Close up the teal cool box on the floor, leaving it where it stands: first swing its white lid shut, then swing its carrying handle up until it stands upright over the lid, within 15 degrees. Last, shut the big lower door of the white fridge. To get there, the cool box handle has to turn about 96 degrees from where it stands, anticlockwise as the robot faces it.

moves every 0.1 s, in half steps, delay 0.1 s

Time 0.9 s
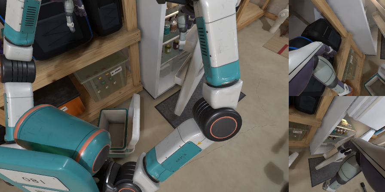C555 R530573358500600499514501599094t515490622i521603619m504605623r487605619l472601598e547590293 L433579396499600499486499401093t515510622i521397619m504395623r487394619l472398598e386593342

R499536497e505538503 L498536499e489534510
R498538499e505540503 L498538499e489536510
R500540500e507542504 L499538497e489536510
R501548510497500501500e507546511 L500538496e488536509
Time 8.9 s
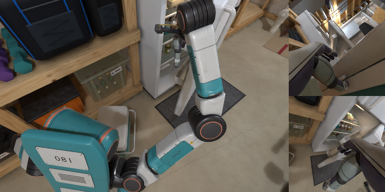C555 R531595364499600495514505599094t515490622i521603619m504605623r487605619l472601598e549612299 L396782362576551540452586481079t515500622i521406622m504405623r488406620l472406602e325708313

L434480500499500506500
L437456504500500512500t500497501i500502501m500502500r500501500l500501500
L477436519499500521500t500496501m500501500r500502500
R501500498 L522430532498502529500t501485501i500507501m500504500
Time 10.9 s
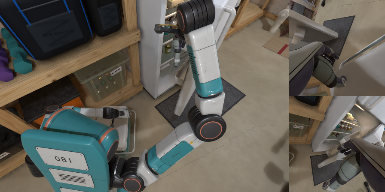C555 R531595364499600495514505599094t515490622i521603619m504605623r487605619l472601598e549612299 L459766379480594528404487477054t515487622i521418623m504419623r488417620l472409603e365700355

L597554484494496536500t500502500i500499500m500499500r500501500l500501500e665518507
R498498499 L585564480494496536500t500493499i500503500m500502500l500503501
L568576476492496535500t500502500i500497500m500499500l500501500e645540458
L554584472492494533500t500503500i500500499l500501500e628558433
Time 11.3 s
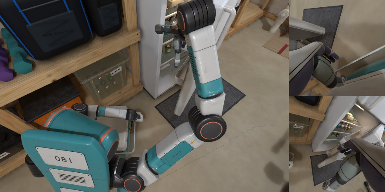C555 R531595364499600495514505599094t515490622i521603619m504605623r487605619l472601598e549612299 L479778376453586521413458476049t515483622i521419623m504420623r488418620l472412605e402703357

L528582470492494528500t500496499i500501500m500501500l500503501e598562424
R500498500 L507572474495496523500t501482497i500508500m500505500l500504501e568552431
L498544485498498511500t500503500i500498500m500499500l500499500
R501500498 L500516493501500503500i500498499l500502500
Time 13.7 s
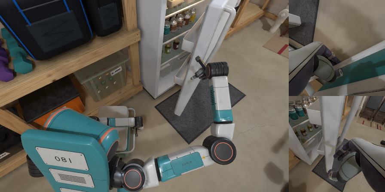C555 R573660392458587525570514570035t515521622i521569623m504570623r488570620l472570608e571651287 L474797370435575512424439475011t515464621i521440622m504436623r487432620l472439608e411719344

R548590518513524513500t500505500 L468410499494496487500t501490496
R550590519513526513500t500501500m500499500 L458416500495496485500r500502500
R550588521515526514500t500505498i500497499m500498499 L449418499495494485500e413474519
R553586525516526512500t500502500i500499500m500499500 L440424498494494482500i500502499m500502499l501500500
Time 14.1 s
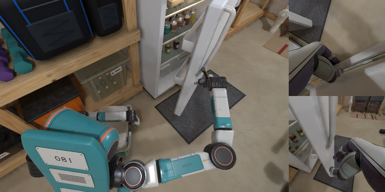C555 R583680397455579541580516557023t515528622i521565623m504566623r488566620l472567608e573658283 L467778370444582509419448475012t515466622i521442622m504438623r487432619l472441608e394714351

R551586529516526512500i500501500 L434432500492494479500t502486495
R545584537516526512500 L426442499490496478500
R546582544517528510500 L418450499491496476500
R544576550520528510500 L417462501491494476500
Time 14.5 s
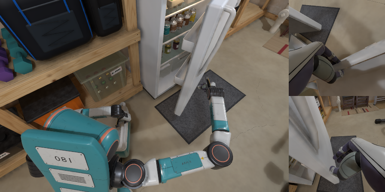C555 R595699404457569558588519543021t515530622i521565623m504565623r488566620l472567608e573663285 L453764370459591505411462476016t515469623i521440622m504436623r487431620l472441608e370710351

R541570556520526510500e481524561 L420474500492494479500t502488496m500503499r500502499l500499500
R535560557518524509500 L432486500493496481500t501495499i500501500m500501500r500501500
R527542552515520507500 L446494500492496486500t500499500i499500500m500499500r500500501l500499500
R516524531508512502500 L460498501492496490500t500499499i500499500r500499500
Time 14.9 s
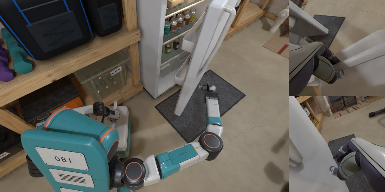C555 R604715416465556575593521529021t515530622i521565623m504565623r488566620l472567608e569669297 L438758370477597503405479475019t515472624i522440622m504436623r487430620l472442608e347706342

L469502500494498491500t500499499m500499500l500498500
L476504501495498492500i500499500m500499500r500499499l500497500
L481506500494498494500t501499499i500499500m500498500r500498500l499497500
L488506500t501503499i500494501m500495500r500495500l500494500
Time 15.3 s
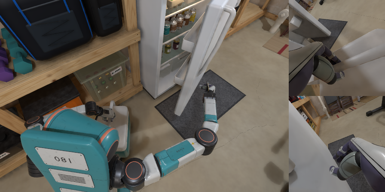C555 R606718420468553578595521524021t515530622i521565623m504565623r488566620l472567608e567672302 L431756370485599501404486475023t514473623i522438623m504434623r487429620l472441607e338703336

Lt501505498i500486500m500493499r500493500l500486500
Lt501508499i500487500m500491500r500491500l500483500
Lt500508500i500489500m500490500r500492500l501479498
Li500495499m500492499r500493499l500480497
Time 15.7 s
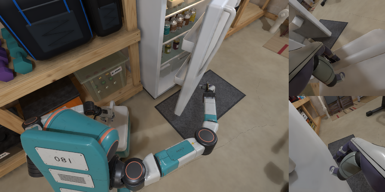C555 R606718420468553578595521524021t515530622i521565623m504565623r488566620l472567608e567672302 L429756370487599500404487474038t515478622i521426624m504425623r487420620l473431608e337702335

R500498500 Li500499499m500496499l501486496
Lm500500499r500499500l500496499
L502496501t500502500i500498500m500500501r500499500l499503501
L503474499t500505500i500494500m500496501r500496500l499502501e498486511
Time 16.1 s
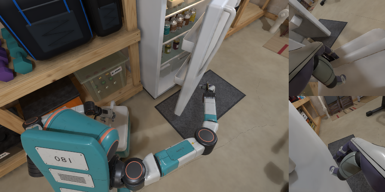C555 R606718420468553578595521524021t515530622i521565623m504565623r488566620l472567608e567672302 L429757370486599498404486475048t515484622i521422623m504419622r487413619l474412604e337703335

L504450500t500506500i500493500r500496500l499500500e498476515
L506434501r500498500
R498498499 L507430500r500501500
L507434500r500502500
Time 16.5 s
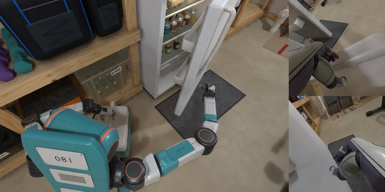C555 R606717420468553578595521524021t515530622i521565623m504565623r488566620l472567608e567672302 L430748370486599498404486474059t515489622i522415623m504415623r487410619l472413605e337699338

L504442500r500503500
L503464499r500503500
hold
hold
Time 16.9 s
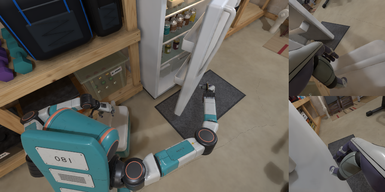C555 R606718420468553578595521524021t515530622i521565623m504565623r488566620l472567608e567672302 L431736370486599498404486475060t515490622i522415623m504415623r487413619l472413605e338695341

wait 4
R501496498 L501500498
hold
hold
hold
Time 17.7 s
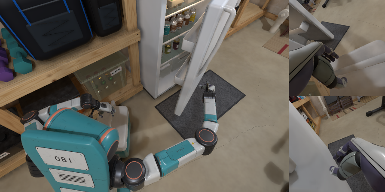C555 R606717420468553578595521524021t515530622i521565623m504565623r488566620l472567608e567671302 L431736370486599498404486475060t515490622i522415623m504415623r487414619l472413605e338695341

R476498516
R452498532
R446498535
R452498529
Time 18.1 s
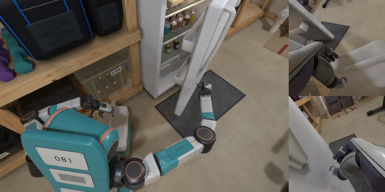C555 R600717425468554578595521524021t515530622i521565623m504565623r488566620l472567608e566671304 L431736370486599498404486475060t515490622i522415623m504415623r487414619l472413605e338695341

R448498531502500501500e489496522 L500498500
R438498537
R432498543502498501500
R428500545502498501500t500496501 L500500500
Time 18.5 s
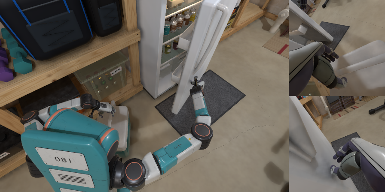C555 R588717431468553579595521525018t515532622i521565623m504565623r488566620l472567608e564671308 L432736370486599498404486475060t515490622i522415623m504415623r487414619l472413605e338695341

R426500551 L500500500
R428498552503500499500
R431498551504498500500t500497500e466504545
R436500550t500499500e462502547 L501498498
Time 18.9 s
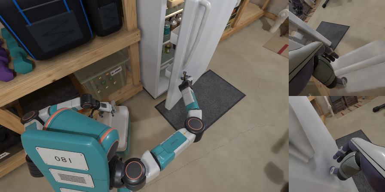C555 R572718443467551579594521526021t515529622i521565623m504565623r488566620l472567608e558673317 L431737370486599498404486475060t515490622i522415623m504415623r487414619l472413605e338695341

R437498553502500501500t500501500e455506550
R439500554502500501500e450508551
R445498551
R454498545502500501500
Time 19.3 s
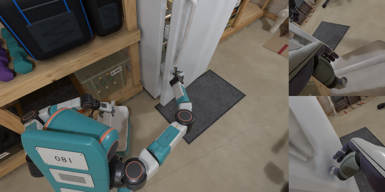C555 R558718455466550580594522527021t515530622i521565623m504565623r488566620l472567608e549674328 L432736370486599498404486475060t515490622i522415623m504415623r487414619l472413605e338695341

R462498540
R472498530503500499500t500499500i500501500m500502500r500501500l500502500
R504498500t500495500i500505500m500505500r500505500l500505500
R539500470500500500500t500499500i500501500m500502500r500501500l500502500
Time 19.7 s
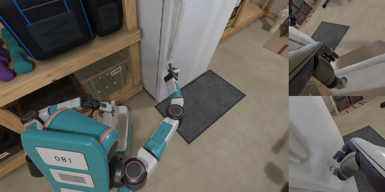C555 R551717463465549580594521528022t515529622i521566623m504566623r488566620l472568608e538676337 L432736370486599498404486475060t515490622i522415623m504415623r487414619l472413605e338695341

R558498456t500497500i500503500m500503500r500503500l500503500
R559498454t500499500i500501500m500501500r500501500l500501500e552490457
R555498456t500495500i500505500m500504500r500505500l500504500e546488460
R546496463t500493500i500507500m500507500r500507500l500507499
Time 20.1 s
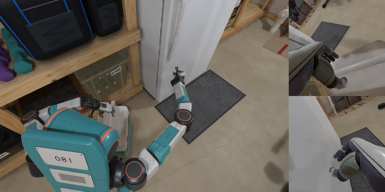C555 R563718453465549580594521527029t514526622i521569623m504569623r488570620l472572608e548675329 L432737370486599498404486475060t515490622i522415623m504415623r487414619l472413605e338695341

R525498478t501490500i500509500m500510500r500509500l500509499
R508500491t501489500i500510500m500511500r500510500l500509498
Rt500489500i500511500m500511500r500511500l501509498
Rt500489500i500510500m500511500r500511500l501508498
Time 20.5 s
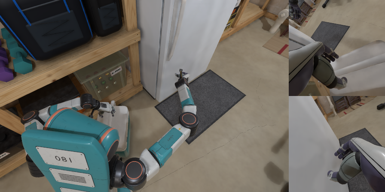C555 R568718450465549580594522528052t515515622i521581623m504581623r488581620l472582606e553674324 L431736370486599498404486474060t515490622i522415623m504415623r487414619l472413605e338695341

Rt500489500i500511499m500511500r500511499l500510497
R500498500t500491500i500508499m500509500r500509499l499508497 L500498500
R503498499i500505499
R504498498
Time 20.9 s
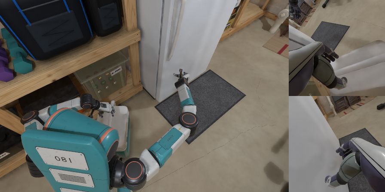C555 R568717450465549580594522528077t515502623i521593622m504594623r488594619l472593603e553674324 L431736370486599498404486475060t515490622i522415623m504415623r487414619l472413605e338695341

hold
hold
R499498502
hold
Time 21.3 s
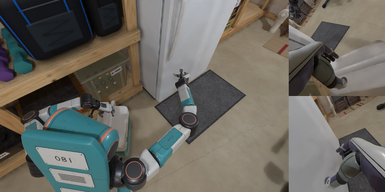C555 R568717449465549580594522528080t515500622i521594622m504595623r487596619l472594602e553674324 L432736370486599498404486475060t515490622i522415623m504415623r487414619l472413605e338695341

hold
hold
hold
hold
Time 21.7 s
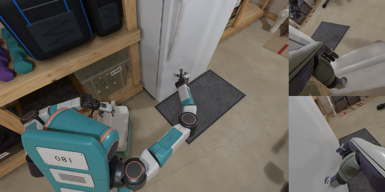C555 R568717450465549580594522528080t515500622i521594622m504595623r487596619l472594602e553674324 L431736370486599498404486475060t515490622i522415623m504415623r487414619l472413605e338695341

hold
hold
hold
hold
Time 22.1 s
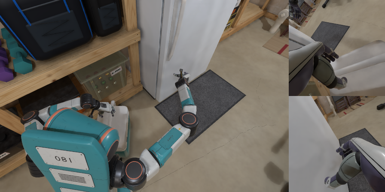C555 R568717450465549580594522528080t515500622i521594622m504595623r487596619l472594602e553674324 L431736370486599498404486475060t515490622i522415623m504415623r487414619l472413605e338695341

hold
hold
hold
hold
hold
hold
hold
hold
hold
hold
hold
hold
hold
hold
hold
hold
hold
hold
hold
hold
hold
hold
hold
R498500499 L500500500
R497500501 L499500502
R499498502
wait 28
R502500497 L501498498
R503498495
hold
hold
L501500498
R500498500
R499498502 L498498499
hold
hold
L500500500
hold
hold
hold
hold
hold
hold
hold
hold
hold
hold
hold
hold
hold
hold
hold
hold
hold
hold
hold
hold
R501500498 L500498500
R497500501
L500498500
hold
hold
R502498497
hold
hold
R500498500
hold
hold
hold
hold
hold
hold
hold
hold
hold
hold
hold
hold
hold
hold
hold
hold
hold
hold
hold
L500500500
hold
hold
L500498500
hold
R497498501
done
